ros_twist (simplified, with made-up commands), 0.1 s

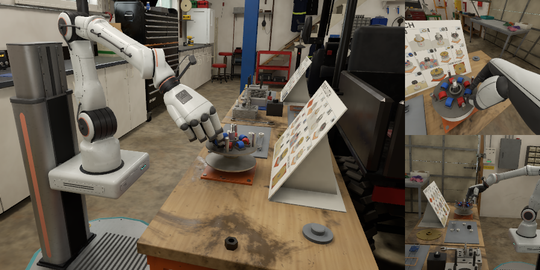R 552 -137 113, 37 33 -87, 67 -75 0, 5, tips 23 47 177, 22 83 178, 9 64 89, -14 61 80, -31 60 72. Base. Camera 718 -954 419, -23 91 -33, 97 25 1

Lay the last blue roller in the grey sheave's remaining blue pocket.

twist: {linear: {x: 0.000, y: 0.000, z: 0.000}, angular: {x: 0.00, y: 0.00, z: 0.00}}
gripper: {position: 0.007}
thumb: {thumb_x: -0.001, thumb_y: -0.011, thumb_z: 0.002}
index: {index_x: -0.001, index_y: 0.011, index_z: 0.002}
middle: {middle_x: 0.000, middle_y: 0.000, middle_z: 0.000}
ring: {ring_x: 0.000, ring_y: 0.000, ring_z: 0.000}
little: {little_x: 0.000, little_y: 0.000, little_z: 0.000}
cmd_vel: {linear: {x: 0.000, y: 0.000}, angular: {z: 0.00}}
